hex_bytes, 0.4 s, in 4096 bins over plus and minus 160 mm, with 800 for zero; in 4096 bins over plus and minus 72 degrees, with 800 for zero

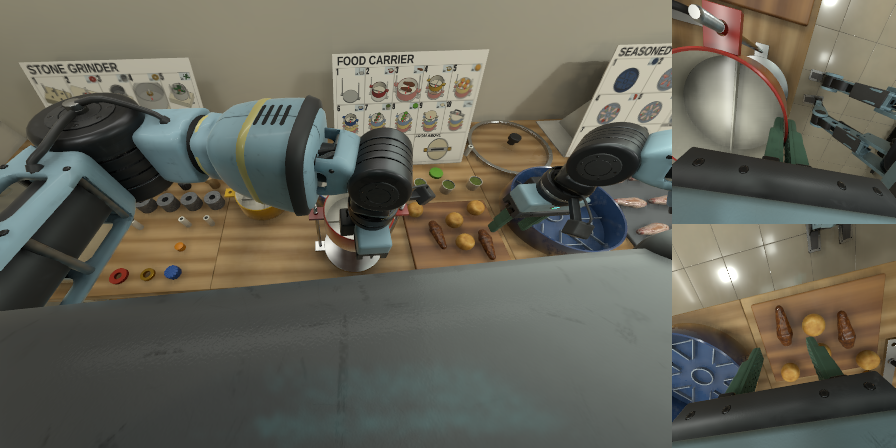R 392 441 249, 0 100 0, -100 0 -7, 61. L 50 400 180, -1 100 0, 7 0 -100, 4. Base. Head -6 60. Camera 552, 0 87 50, 100 0 0

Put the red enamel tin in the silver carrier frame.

8008008008008008007308107F69BE800800800FF9800800800800800
